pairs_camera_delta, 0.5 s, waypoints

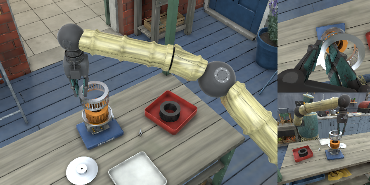R -217 -13 1085, -1 71 71, 100 -3 5, 21. Base. Camera 1808, 0 -70 -71

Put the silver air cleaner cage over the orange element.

position x=+1 y=+15 z=+19 rotation rx=+0.1 ry=+0.0 rz=+0.0 grip=-21 | base forward=+0 left=+0 turn_left=+0.0
